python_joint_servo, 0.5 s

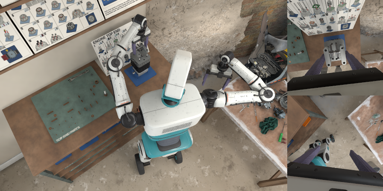R joints 73 109 -56 135 -63 105 -119, 196 -388 179, -18 10 -98, -50 -87 0, 128. L joints 116 4 -98 51 -66 102 67, 542 41 291, 0 -1 -100, 34 -94 1, 83. Torso joints 401. Base. Camera -367 295 1465, 43 -14 -89, -27 -96 2
right.servo_j([1.279, 1.894, -0.976, 2.348, -1.099, 1.832, -2.077])
right.gripper.move(0.128)
left.servo_j([2.025, 0.074, -1.704, 0.886, -1.153, 1.776, 1.177])
left.gripper.move(0.083)
torso.move(0.401)
base.move(0.000, 0.000, 0.000)

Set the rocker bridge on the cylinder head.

right.servo_j([1.279, 1.895, -0.977, 2.349, -1.099, 1.831, -2.078])
left.servo_j([2.013, 0.078, -1.711, 0.916, -1.160, 1.759, 1.196])
left.gripper.move(0.073)
